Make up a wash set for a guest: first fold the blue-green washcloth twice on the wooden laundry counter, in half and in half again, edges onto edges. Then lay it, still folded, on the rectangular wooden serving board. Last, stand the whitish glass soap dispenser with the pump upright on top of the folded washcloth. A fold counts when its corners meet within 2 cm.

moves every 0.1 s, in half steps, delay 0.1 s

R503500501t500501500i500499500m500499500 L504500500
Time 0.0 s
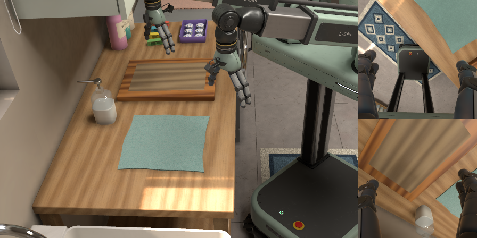C538 R463712634500600500563500422126t500425646i512574647m488574647e490657634 L521702533500600500437500578126t500575645i512426647m488426647e546648539

R507504489500502500500t500512500i500488500m500488500 L508502491500498500500
R514508469500508500500 L517504474500494500500
R523516443500514500500t500510499i500490499m500490499 L528506452500488500500
R532522422500520500500t500507499i500490499m500490499 L538508430500482500500
R540528404500524500500t500506500i500489500m500489500 L547508413500478500500
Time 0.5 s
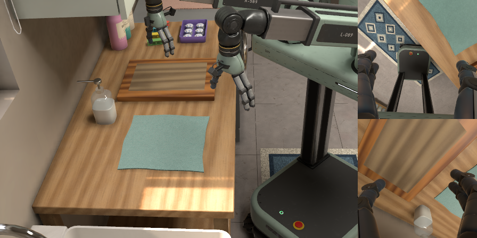C538 R466714627500600500558500418102t500439645i512558647m488558647e493659628 L525702526500600500432500574126t500575645i512426647m488426647e549649534

R545532389500528500500t500506500i500490500m500490500 L555510402500476500500
R548534378500530500500t500506500i500495500m500495500 L560512395500474500500
R549536376500530500500t500507500i500496500m500496500 L563512393500472500500
R550536375498530501500t500500501i500496500m500496500 L568512392498472501500
R550534375498530501500t500511501i500487500m500487500 L571510395498472501500
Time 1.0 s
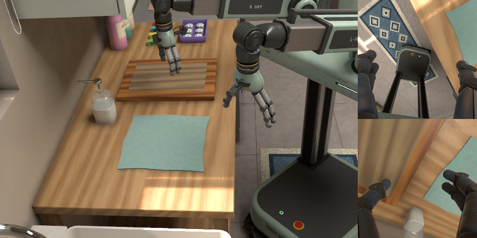C538 R475721602500600501539501408084t500447646i512548647m488548647e501665608 L536704505500600501420500560126t500575645i512426647m488426647e559651517

R550534375498532501500t500503500i500499500m500499500 L576510399498472501500
R549534373500532500500t500509499i500496500m500496500 L578510403500472500500
R549532373498532501500t500498499i500506500m500506500 L582512405499472498500
R549532373498532501500 L585512408499472498500
R550532375497532499500 L592512411499472498500
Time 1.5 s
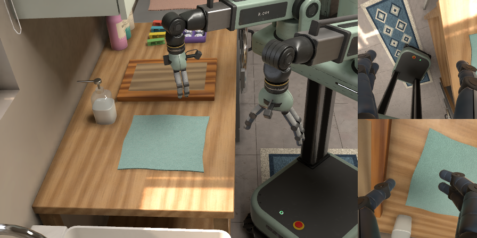C538 R486729573499600501515501401078t500452646i512547647m488547647e509670587 L554707482500600500408500540126t500575645i512426647m488426647e572653500

R550532375499532498500 L595512412500472500500
R548530378499530498500 L591512418500472500500
R545526385498528501500 L585512424498474501500
R540524401498524501500 L573510435497478499500
R533520421498520501500 L563508448499482498500
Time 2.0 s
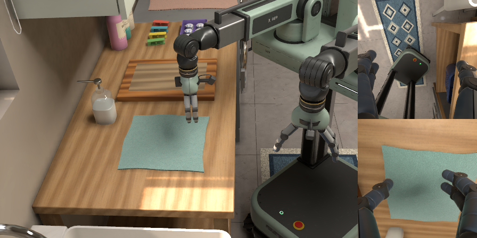C538 R494734550500600501496501400080t500451645i512548647m488548647e515675566 L570709467500600500403499524126t500575645i512426647m488426647e587655487

R524514445 L544504464
L526504481500494500500
R507502489500502500500
hold
hold
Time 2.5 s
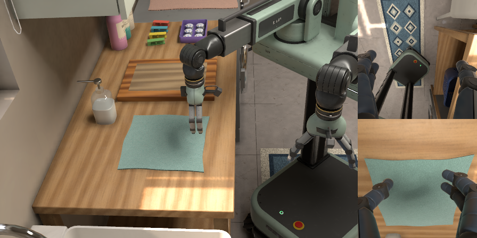C538 R497736544500600500490500400080t500451645i512548647m488548647e517676561 L575709463500600500402500519126t500575645i512426647m488426647e591655483

hold
hold
hold
R504502500 L504502500
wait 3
R502514499
R501530497
R501548497
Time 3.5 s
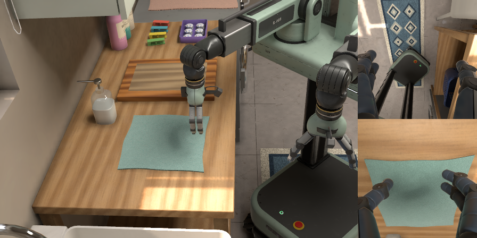C538 R497738543500600500490500400080t500451645i512548647m488548647e517678560 L576709463500600500402500519126t500575645i512426647m488426647e591655483

R498560497 L503502498
R498566497498502501500
R498562497
R500552496
R500538496
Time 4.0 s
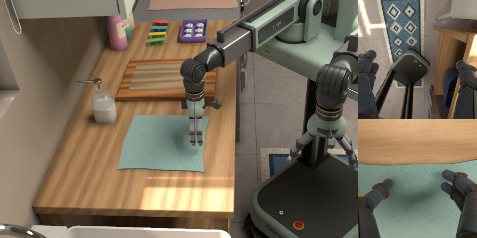C538 R496750543500600500489500401080t500451645i512548647m488548647e516688560 L576709463500600500402500519126t500575645i512426647m488426647e591655483

R501524497
hold
hold
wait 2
R503502501
R503506501502498499500
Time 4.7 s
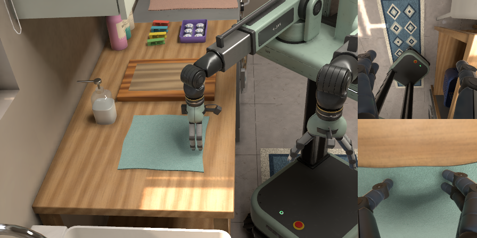C538 R496753543500600500489500401080t500451645i512548647m488548647e516690560 L576709463500600500402500519126t500575645i512426647m488426647e591655483

R503508501
R502510499
R503512498
R503512498
R504512500
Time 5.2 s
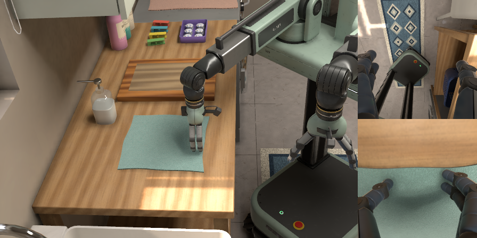C538 R496755543500600500490501400080t500451645i512548647m488548647e515692559 L576709463500600500402500519126t500575645i512426647m488426647e591655483

R503512501
R503514501
R502500499
hold
hold
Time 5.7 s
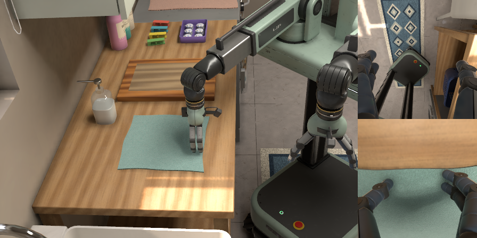C538 R496756543500600500490500400080t500451645i512548647m488548646e515693560 L576709463500600500402500519126t500575645i512426647m488426647e591655483

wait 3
R503504501
hold
R503506501
hold
hold
Rt500512500i500491500m500491500
Ri500488500m500488500
hold
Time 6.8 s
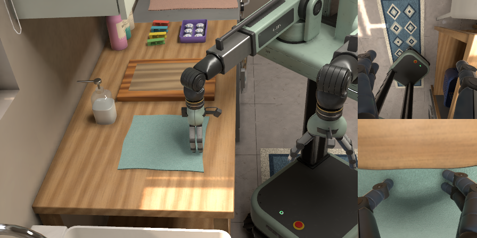C538 R496756543500600500490500400072t500456646i512545647m488545646e515693560 L576709463500600500402500519126t500575645i512426647m488426647e591655483

hold
hold
hold
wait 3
R503492501t500495500i500504500m500503500
R503482501500502500500t500494500i500505500m500504500
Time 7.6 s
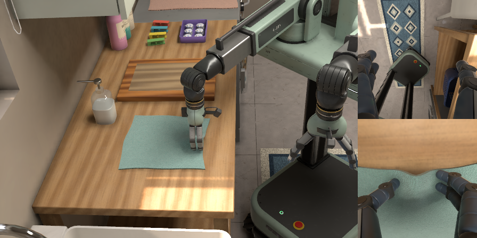C538 R496756543500600500490500400060t500461645i512538647m488539646e515692560 L576709463500600500402500519126t500575645i512426647m488426647e591655483

R504470500498508501500i500505500m500504500
R504466500498516504500t500498500i500502500m500502500
R504470500496528505500t500501500
R504480500493538508500t500501500i500499500m500499500
R504486500492544509500
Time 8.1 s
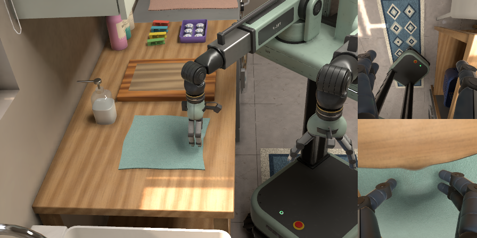C538 R496750543497600498476497403068t500457646i512542647m488542646e517688561 L576709463500600500402500519126t500575645i512426647m488426647e591655483

R504490500493546511500
R504492500493546511500
R504494500493546511500
R504496500493546511500
R505496501493546511500
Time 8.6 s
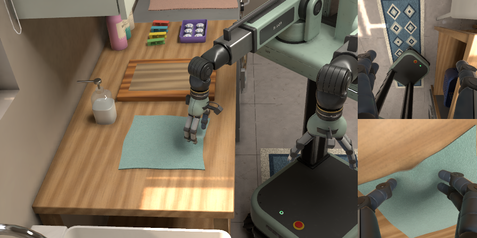C538 R496748543488599494446489416067t500457646i512542647m488541646e523687563 L576709463500600500402500519126t500575645i512426647m488426647e591655483

R505498501493546511500
R506498499492546509500
R506498499490546510500
R506498499490546510500
R504500500493546511500
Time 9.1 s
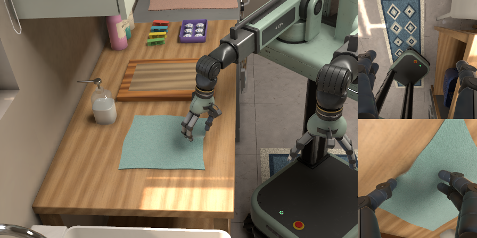C538 R496747543479598494423479440067t500457646i512542647m488541646e528687565 L576709463500600500402500519126t500575645i512426647m488426647e591655483

R504500500493546511500
R504500500493546511500
R506502499493546511500
R504504500493546511500
R505506497493546511500
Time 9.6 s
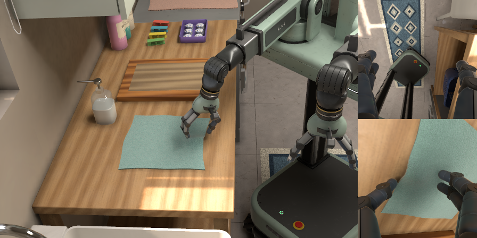C538 R497747543470595497409470470067t500457646i512542647m488541646e533688563 L576709463500600500402500519126t500575645i512426647m488426647e591655483

R503510498493546511500
R503514498492544509500
R504520500492540509500
R504524500493534508500
R504522500495526507500
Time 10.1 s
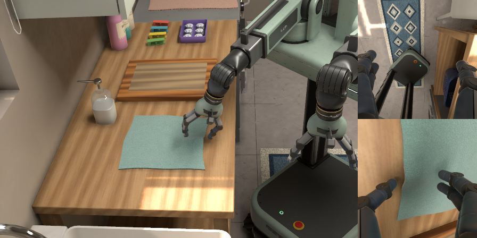C538 R497750543463593502407463501067t500457646i512542647m488541646e536691561 L576709463500600500402500519126t500575645i512426647m488426647e591655483

R503518498498520504500
R503512498499512503500
hold
hold
hold
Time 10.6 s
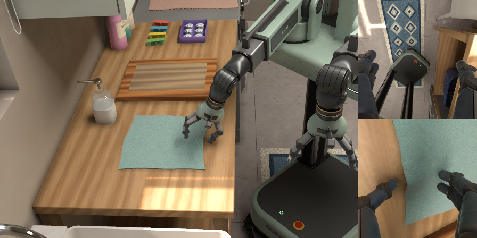C538 R497753542462592505408461509067t500458645i512542647m488541646e537694559 L576709463500600500402500519126t500575645i512426647m488426647e591655483

hold
R489502501t500505500i500495500m500495500
R477500504
R468502504t500505500i500495500m500495500
R468502504t500505500i500495500m500495500
R476502502t500505500i500495500m500495500
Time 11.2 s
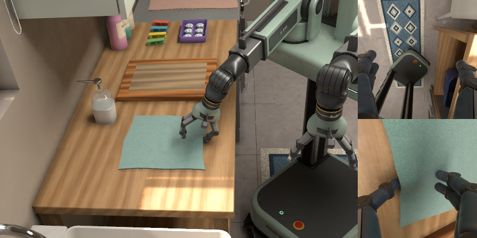C538 R492753543462592505408462509055t500463646i512536647m488536647e533694560 L576709463500600500402500519126t500575645i512426647m488426647e591655483

R485502502t500505500i500495500m500495500
Rt500505500i500495500m500495500
R502500499t500505500i500495500m500495500
R506498499t500505500i500495500m500495500
R511496499t500505500i500495500m500495500
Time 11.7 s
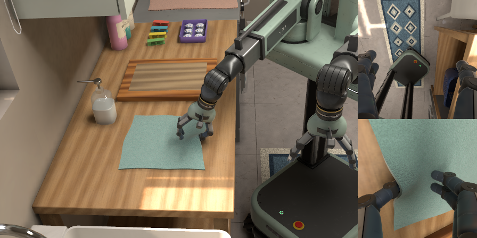C538 R490753543462592505408461509041t500471646i512529647m488528647e531694559 L576709463500600500402500519126t500575645i512426647m488426647e591655483

R511496499t500505500i500495500m500495500
R511498499t500505500i500495500m500495500
R511498499t500505500i500495500m500495500
R511498499t500505500i500495500m500495500
R511498499t500505500i500495500m500495500
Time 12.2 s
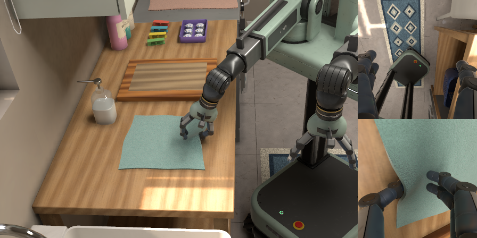C538 R492752543462592505408461509026t500479646i512521647m488521647e533693560 L576709463500600500402500519126t500575645i512426647m488426647e591655483

R511498499t500505500i500495500m500495500
R511496499t500505500i500495500m500495500
R511496499t500505500i500495500m500495500
R511500499t500505500i500495500m500495500
R509502500t500505500i500495500m500495500
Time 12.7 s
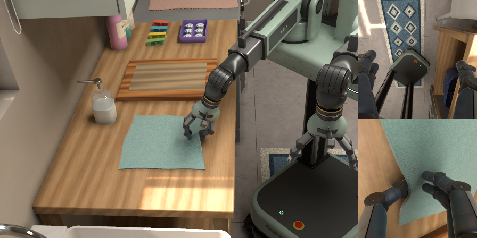C538 R493751543462592505408461509011t500486646i512514647m488514647e534693559 L576709463500600500402500519126t500575645i512426647m488426647e591655483

R510504501t500505500i500495500m500495500
R511504499t500505500i500495500m500495500
R511504499t500505500i500495500m500495500
R511504499t500505500i500494500m500494500
Rt500506499i500494499m500493499
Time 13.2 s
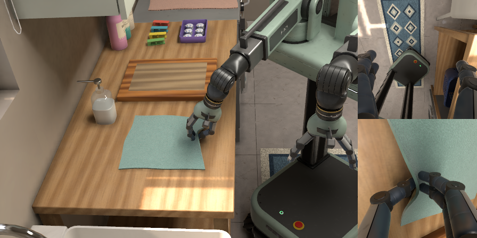C538 R495752543462592505408461509000t500492646i512509648m488509648e535693560 L576709463500600500402500519126t500575645i512426647m488426647e591655483

R507502501t500505499i500493499m500492499
R506502499t500503499i500494499m500494499
Rt500515493i500488495m500488494
Rt500526485i500480489m500480489
Rt500533479i500475485m500474485
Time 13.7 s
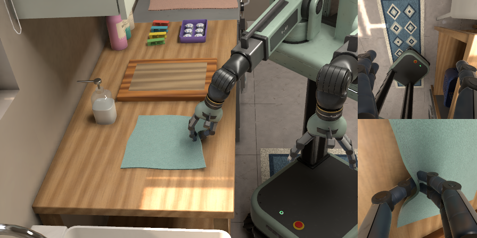C538 R496752543462592505408461509000t500493647i512506648m488506647e536693560 L576709463500600500402500519126t500575645i512426647m488426647e591655483

hold
hold
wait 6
R500500500m500477487
Rt500521487i500484491m500486492
Rt500500496i500503497m500504498
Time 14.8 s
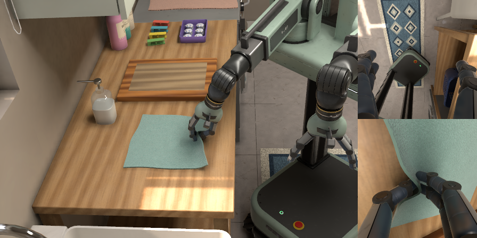C538 R495752543462592505408461509000t500494646i512506647m488504647e536693560 L576709463500600500402500519126t500575645i512426647m488426647e591655483

R504502500t500483499i500517499m500519499
R505502501t500479500i500520500m500521500
R508504507t500481501i500517501m500519501
R512504516498502501500t500492501i500508501m500508501
R514504529t500499500i500502500m500502500
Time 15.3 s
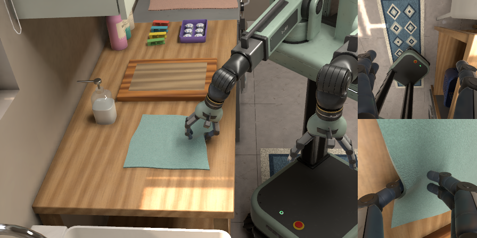C538 R496753544462592505408461510036t500473645i512525647m488526646e536694561 L576709463500600500402500519126t500575645i512426647m488426647e591655483

R516504544498504501500m500499500
R514504557500506500500
R514502566500508500500
R512500569
R510500561500506500500
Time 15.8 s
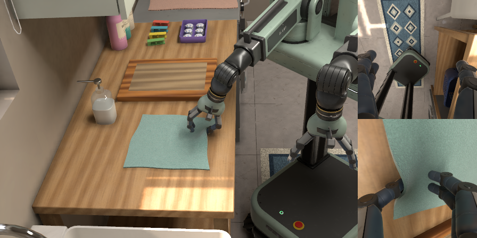C538 R498753555462592505409461514034t500474645i512525646m488525646e540694571 L576709463500600500402500519126t500575645i512426647m488426647e591655483

R504500548
R502500529
hold
hold
hold
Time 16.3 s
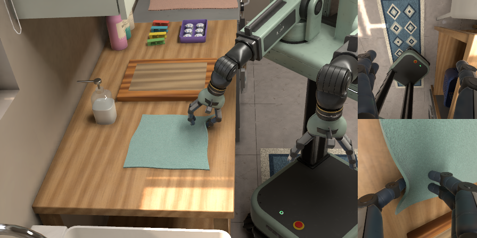C538 R499753562462592506409461515034t500474645i512525646m488525646e540693576 L576709463500600500402500519126t500575645i512426647m488426647e591655483

hold
R504500500500502500500
Rt500505500i500495500m500495500
R502500499
Rt500505500m500495500
R503502498t500505500i500495500m500495500
R505504497t500505500i500495500m500495500
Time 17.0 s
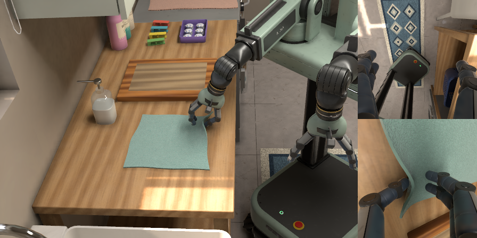C538 R499753562462592506409462516023t500480645i512520646m488519646e540693576 L576709463500600500402500519126t500575645i512426647m488426647e591655483

R508506498t500505500i500495500m500495500
R508504498t500505500i500495500m500495500
Rt500505500i500495500m500495500
Rt500505500i500495500m500495500
Rt500505500i500495500m500495500
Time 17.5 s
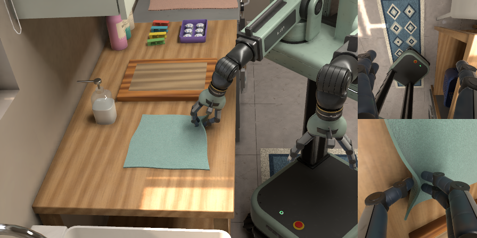C538 R499754561462592506409462516006t500488645i512512647m488511647e541694576 L576709463500600500402500519126t500575645i512426647m488426647e591655483

Rt500505500i500495500m500495500
Rt500505500i500495500m500495500
Rt500505500i500495500m500495500
Rt500505500i500495500m500494500
Rt500506499i500494499m500493499
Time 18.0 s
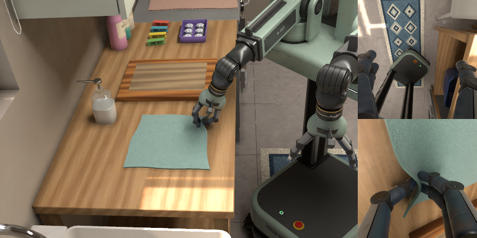C538 R499754561462592506409462516000t500492647i512508648m488507648e541694576 L576709463500600500402500519126t500575645i512426647m488426647e591655483

Rt500502499i500492499m500492499
Rt500510495i500492496m500491496
Rt500522488i500483491m500483491
Rt500532481i500477487m500476486
Rt500532479i500476486m500475485
Rt500531480m500476486
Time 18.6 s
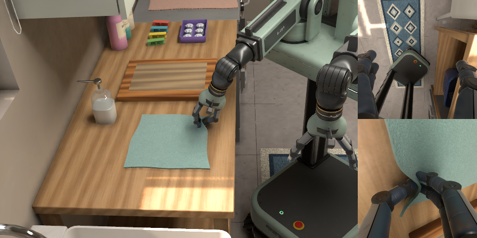C538 R499754561462592506409462516000t500494646i512504647m488504647e541694576 L576709463500600500402500519126t500575645i512426647m488426647e591655483

hold
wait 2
R502492499501500497500
R500482500501500495500
R494468501500500491500
R487456501499500487500
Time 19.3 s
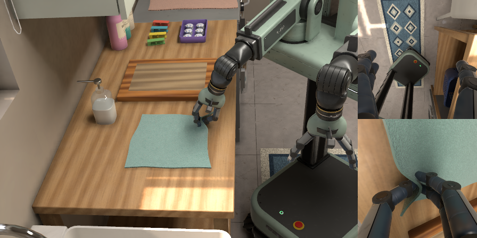C538 R499751561464593506408464516000t500494646i512504646m488504647e539691576 L576709463500600500402500519126t500575645i512426647m488426647e591655483

R472448504497500483500
R459444505497500479500
R443444509496500477500
R431448512496500477500
R420456513496500477500
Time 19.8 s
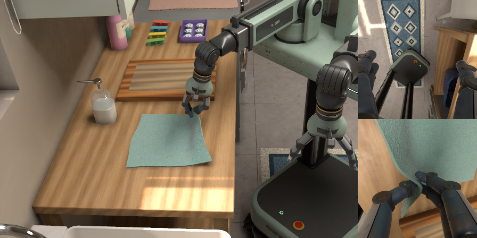C538 R490740563479598504404478516000t500495646i512504646m488504647e524681576 L576709463500600500402500519126t500575645i512426647m488426647e591655483

R416466514497500479500
R417478513496500481500
R428486511497500486500t500529481
R454494508497500490500
R478498506
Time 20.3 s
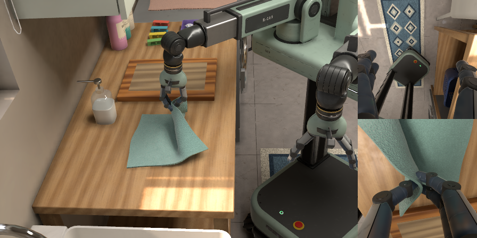C538 R474735565492600502402492517000t500495646i512504647m488504647e502676578 L576709463500600500402500519126t500575645i512426647m488426647e591655483

hold
hold
hold
hold
hold
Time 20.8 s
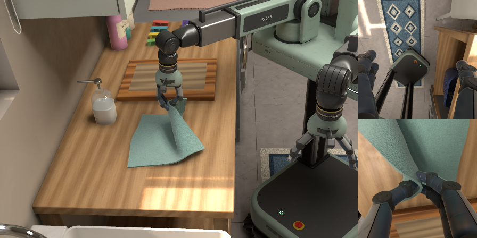C538 R473735566492600501402492517000t500495646i512504647m488504647e501675578 L576709463500600500402500519126t500575645i512426647m488426647e591655483

hold
hold
hold
hold
hold
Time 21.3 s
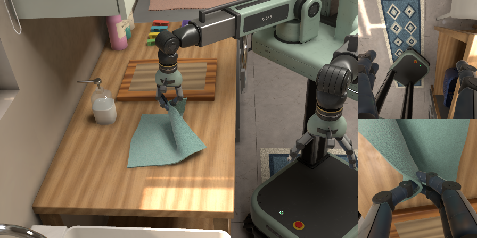C538 R473735566492600501402492517000t500495646i512504647m488504647e501676578 L576709463500600500402500519126t500575645i512426647m488426647e591655483

hold
hold
hold
hold
hold
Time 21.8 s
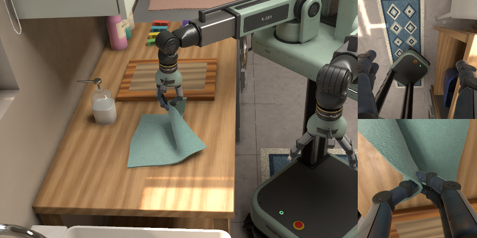C538 R473735566492600501402492517000t500495646i512504647m488504647e501676578 L576709463500600500402500519126t500575645i512426647m488426647e591655483

hold
hold
hold
hold
L496504509498506501500t500488500i500512500m500512500
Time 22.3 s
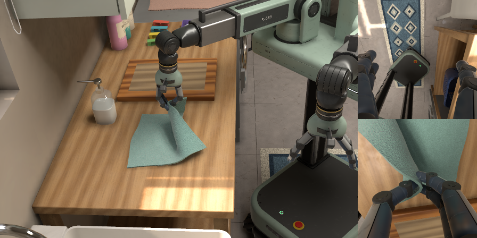C538 R473735566492600501402492517000t500495646i512504647m488504647e501676578 L576709463500600500402500519126t500575645i512426647m488426647e591655483

L486508520494514501500
L474512531489524501500t500489499i500511499m500511499
L465514540488530502500t500493499i500510499m500510499
L459516549486538503500t500494500i500512500m500512500
L453518555483542503500t500494500i500513500m500513500
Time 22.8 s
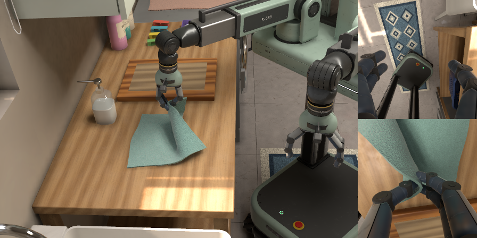C538 R473735566492600501402492517000t500495646i512504647m488504647e501676578 L570711469498600493406501535097t500559645i512445646m488445646e587657492

L450520558483544503500t500494500i500513500m500513500
L449522559483544503500t500493500i500512500m500512500
L449522559483544503500t500492500i500512500m500512500
L449520559481546504500t500491500i500506500m500506500
L449520559481546504500t500491500i500505500m500505500
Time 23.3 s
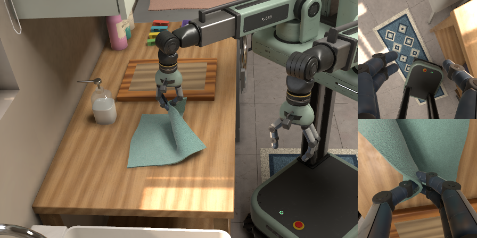C538 R473735566492600501402492517000t500495646i512504647m488504647e501676578 L558715481493598482422506563068t500548646i512463646m488463646e582662508

L450520558482546505500t500490500i500504500m500504500
L450520558484544504500t500490500
L450520558484544504500t500497500i500504500m500504500
L449520559483544503500t500488498i500512498m500512498
L448520558481546504500t500496500i500503500m500503500
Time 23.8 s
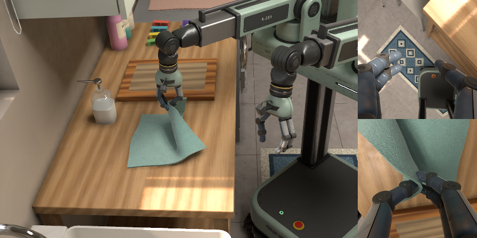C538 R473735566492600501402492517000t500495646i512504647m488504647e501675578 L546719493483595474446514583049t500536645i512470646m488470646e579666523

L442522556481546504500t500486498i500508499m500508499
L437522552481546504500t500502501i500494501m500494501
L435520551483546503500
L435520551484544504500
L437522555484544504500t500503500
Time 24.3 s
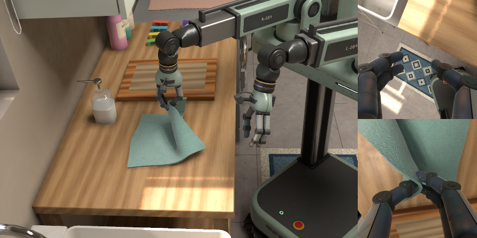C538 R473735566492600501402492517000t500495646i512504647m488504647e501675578 L533723504472591469476525594048t500533646i512468647m488468647e574672534

L438524556482546505500i500499500m500499500
L441528559481546504500
L442530560481546504500
L446534563483546503500
L447536565484546504500
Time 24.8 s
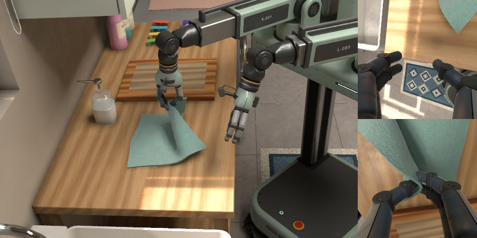C538 R473735566492600501402492517000t500495646i512504647m488504647e501675578 L519729517460586468506537593050t500534645i512467647m488467647e569678544

L451544567484544504500
L452550569484544504500
L446558567483544503500
L441562561483542503500
L443558553486538503500
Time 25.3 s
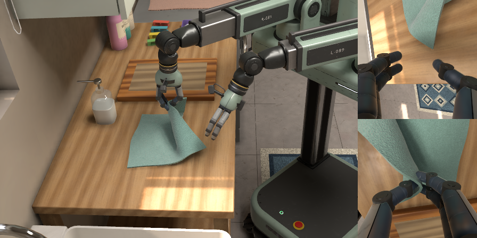C538 R473735566492600501402492517000t500495646i512504647m488504647e501675578 L507739531449581473534549581050t500534645i512467647m488467647e565688553

L449550543489532504500
L462538533492524502500
L474526524494516501500
L486516512
hold
